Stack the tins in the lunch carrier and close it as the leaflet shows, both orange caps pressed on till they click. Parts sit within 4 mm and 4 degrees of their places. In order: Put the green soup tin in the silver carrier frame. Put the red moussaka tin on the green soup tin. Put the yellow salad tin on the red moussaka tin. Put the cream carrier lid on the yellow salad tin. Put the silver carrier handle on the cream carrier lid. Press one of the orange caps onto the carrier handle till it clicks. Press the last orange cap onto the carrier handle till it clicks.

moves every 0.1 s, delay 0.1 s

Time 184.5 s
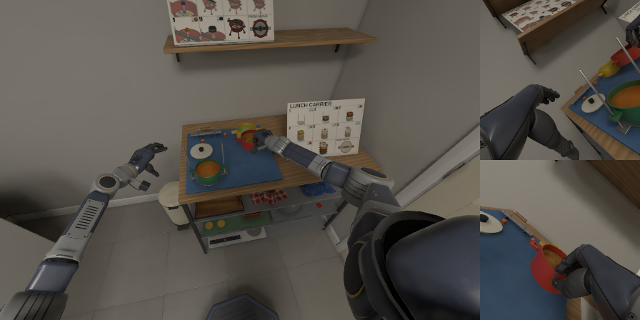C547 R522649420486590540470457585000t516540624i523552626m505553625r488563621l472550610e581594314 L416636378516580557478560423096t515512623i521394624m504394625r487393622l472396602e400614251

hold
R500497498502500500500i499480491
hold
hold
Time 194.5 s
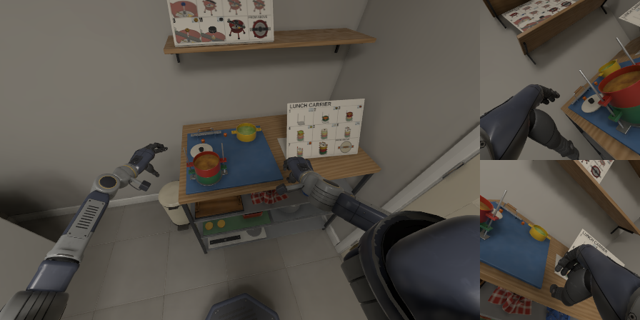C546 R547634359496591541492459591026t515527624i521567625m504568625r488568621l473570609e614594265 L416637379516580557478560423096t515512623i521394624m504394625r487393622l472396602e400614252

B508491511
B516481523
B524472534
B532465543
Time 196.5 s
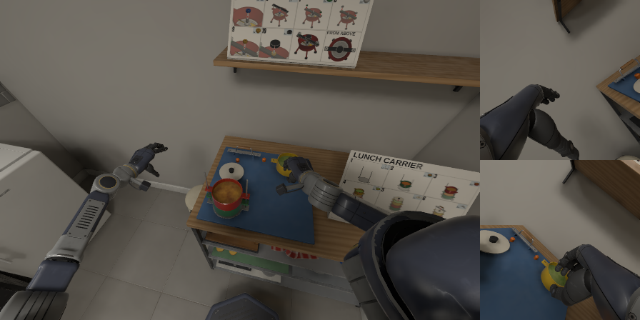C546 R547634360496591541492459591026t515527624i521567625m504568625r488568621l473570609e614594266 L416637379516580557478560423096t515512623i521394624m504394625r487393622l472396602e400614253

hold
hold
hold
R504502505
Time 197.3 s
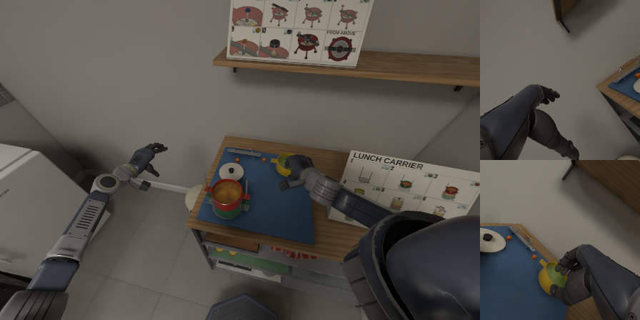C546 R551636365496591540491459591026t515527624i521567625m504568625r488568621l473570609e614592267 L416637379516580557478560423096t515512623i521394624m504394625r487393622l472396602e400614252

R525519536501496500500
R523523533501496500500
R519526527500497500500
R512523517
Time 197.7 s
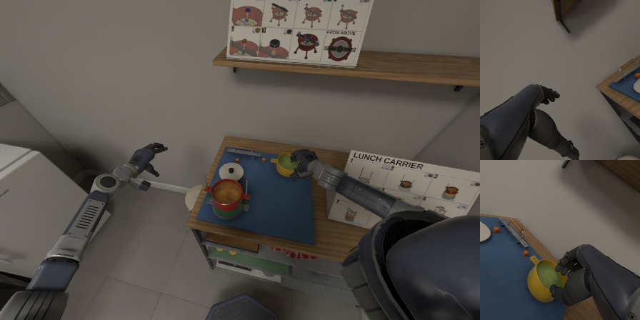C547 R562645381494591540486459590026t515527624i521567625m504568625r488568621l473570609e614589275 L416637378516580557478560423096t515512623i521394624m504394625r487393622l472396602e399614252

R506517507
R502509501501500500500
hold
hold
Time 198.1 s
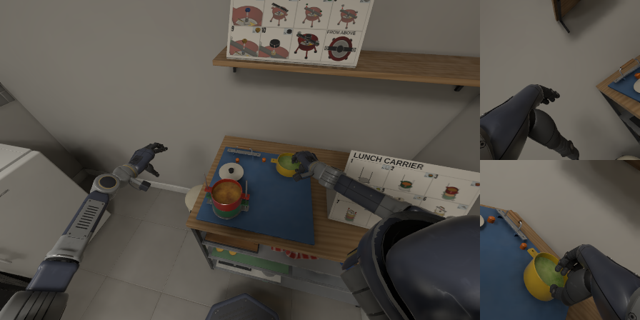C547 R565653386493591540484459590026t515527624i521567625m504568625r488568621l473570609e612592278 L416637378516580557478560423096t515512623i521394624m504394625r487393622l472396602e399614252

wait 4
R499499499
hold
hold
hold
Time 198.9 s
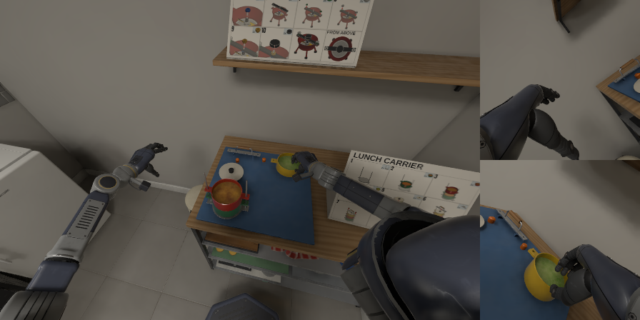C547 R565653386493591540484459590026t515527624i521567625m504568625r488568621l473570609e611593278 L416637378516580557478560423096t515512623i521394624m504394625r487393622l472396602e399614252

R500506499
R501513499
R501517500
R500519500
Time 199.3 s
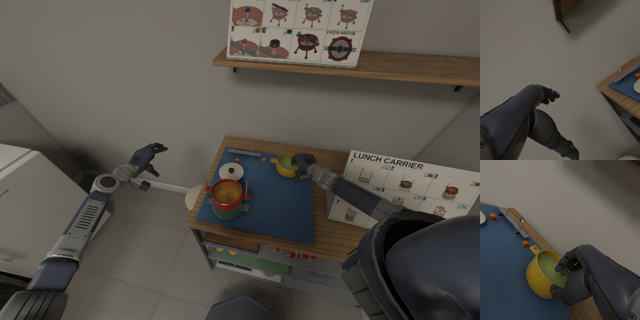C547 R565656386493591540484459590026t515527624i521567625m504568625r488568621l473570609e610595277 L416637378516580557478560423096t515512623i521394624m504394625r487393622l472396602e399614252

R499517499
R500513499
R500507499
hold
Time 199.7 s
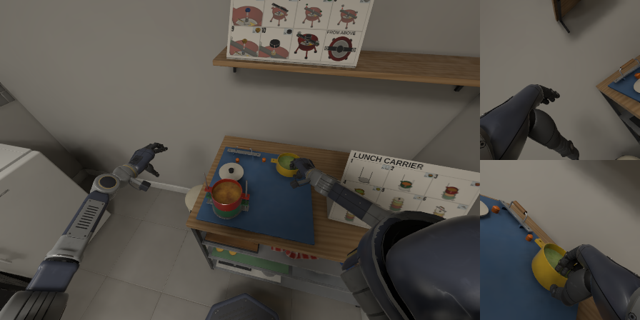C547 R566664387493591540484459590026t515527624i521567625m504568625r488568621l473570609e607601276 L416637378516580557478560423096t515512623i521394624m504394625r487393622l472396602e399614252

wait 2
Rt500504500i500496500m500495500r500496501l500495500
hold
Ri500496500m500495500r500495500l500495500
Rt500503500i500496500m500495500r500494500l500496500
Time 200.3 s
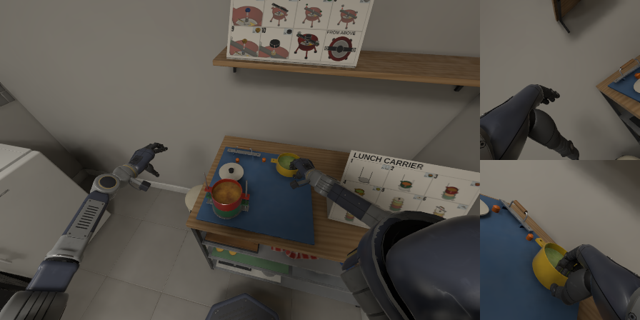C547 R565664387493591540484459590020t515529624i521564625m504564625r488565622l472566609e606602276 L416637378516580557478560423096t515512623i521394624m504394625r487393622l472396602e399614252

Rt500503500i500496500m500495500r500494500l500496500
Rt500503500i500496500m500495500r500499500l500496500
Rt500503500i500495500m500495500l500495500
Rt500503500i500495500m500495500r500501499l500495500
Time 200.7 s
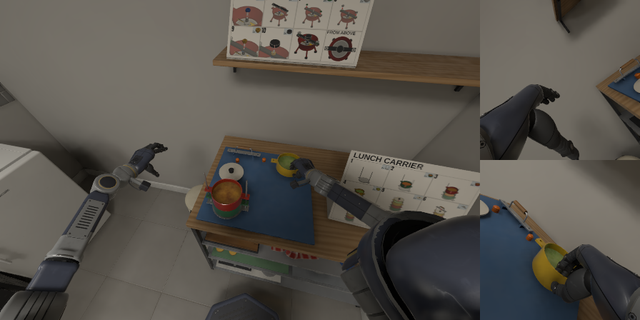C547 R565664387493591540484459590011t515533624i521560625m504558625r488561622l472562609e606602276 L416637378516580557478560423096t515512623i521394624m504394625r487393622l472396602e400614252

Rt500503500i500495500m500495500l500495500
Rt499504500i500495500m500495500l501494500
Ri500495500m500499499l500496500
Ri500499499m500500499
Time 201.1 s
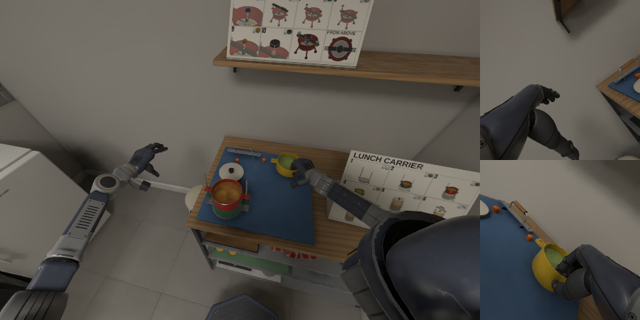C546 R565664387493591541484459590003t515536624i521554626m504554626r488562622l472556609e606602276 L416637378516580557478560423096t515512623i521394624m504394625r487393622l472396602e400614252

Rt501510497i499493497m500495498r500499500l500495500
Rt503521491i499487494m501492496r500497499
R500499498t504529486i499483492m501489495r500496499
R500495498m501489495
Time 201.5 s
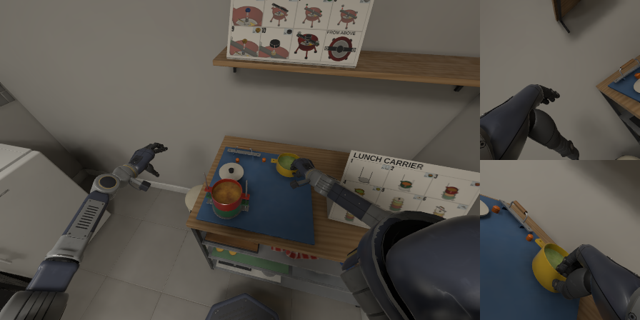C546 R565664387493591540484459590001t515538624i521553625m504554626r488562622l472551609e606602276 L416637378516580557478560423096t515512623i521394624m504394625r487393622l472396602e400614252

R500487499i497483492r500496499e507486505
R500477499
R499471499r501495498
R499471498
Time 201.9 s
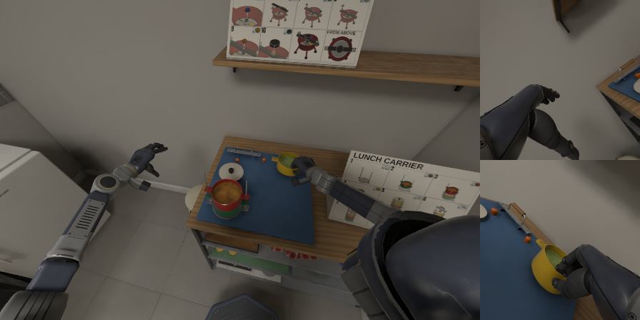C547 R566659386493591540484460590000t517540623i521554625m504552626r487560621l473549609e609597277 L416637378516580557478560423096t515512623i521394624m504394625r487393622l472396602e399614252

R499476498
R500484499i500481492r499500500
R500491499
Rt500526487
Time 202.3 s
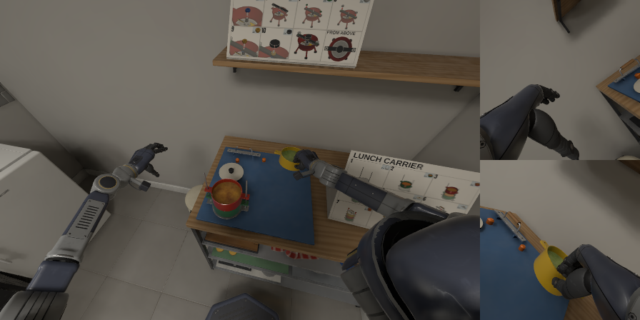C547 R566650386493591540484460590000t517540623i520554626m504552625r488558620l473549609e613589279 L416637378516580557478560423096t515512623i521394624m504394625r487393622l472396602e399614252

hold
Ri496482491r501497499
hold
R496496497
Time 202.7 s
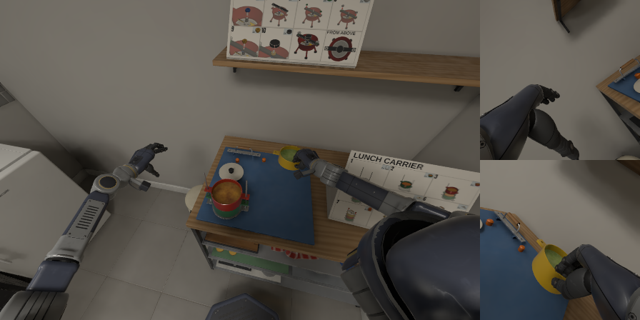C547 R566650386493592540484460590000t518539623i523553626m505552625r487560621l473549609e613588279 L416637378516580557478560423096t515512623i521394624m504394625r487393622l472396602e399614252

R490492494
R480486488
R470481482502500500500
R463478477502499500500e498505499
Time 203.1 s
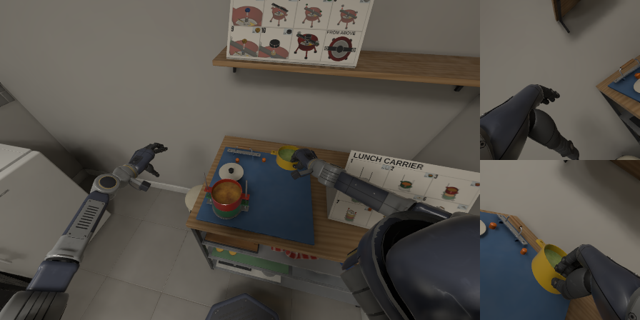C547 R561647384493592540484460590000t518539624i524552625m505552625r488560621l472549609e613588278 L416637378516580557478560423096t515512623i521394624m504394625r487393622l472396602e399614252

R461476475e498502504
R460476474
R459476474501499500500
R459475475
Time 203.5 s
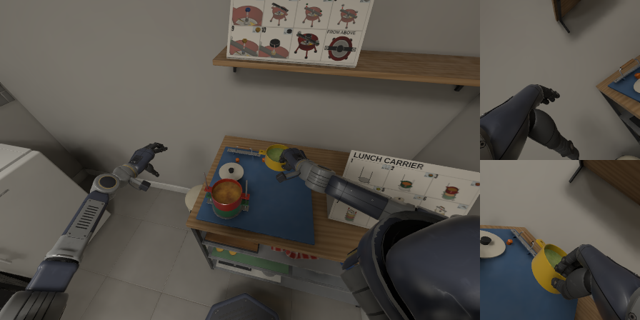C547 R545637374493591541484459590000t518539624i524552625m505552625r488560621l472549609e612591278 L416636378516580557478560423096t515512623i521394624m504394625r487393622l472396602e399614252

R460474476501498499500t498527487m500492496e489504521
R460474477502498499500e487503526
R460473477e482506529
R460473477501499500500e477507533
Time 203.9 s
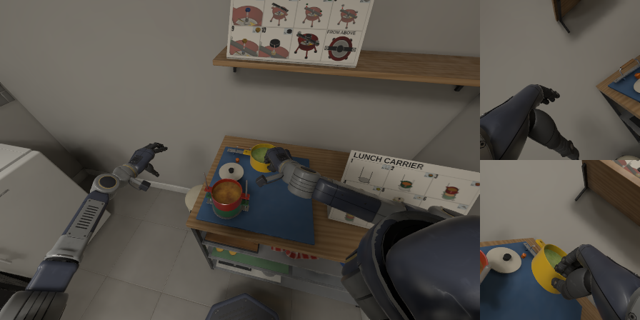C547 R527626364493591542481458589000t518539624i524552625m504552625r488560621l472549609e608593286 L416636378516580557478560423096t515512623i521394624m504394625r487393622l472396602e399614252

R460474476501498500500e472506535
R460475475502498500500e467505537
R461476473e461504539
R462480469502499499500e456506537
